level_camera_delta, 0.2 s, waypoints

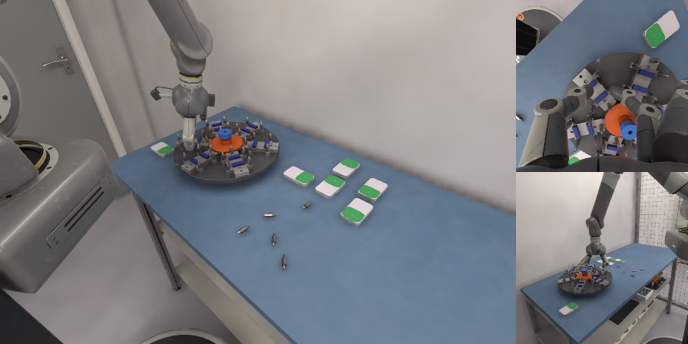R -224 426 727, -20 98 2, -9 -4 100, 28, tips 0 -27 176, 30 125 157, 0 24 178, -30 125 157. Base. Camera 556, -3 61 79, 100 5 0

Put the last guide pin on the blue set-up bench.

R471500544499512490501t500500500i500500500m500500500r500501500 B500500500
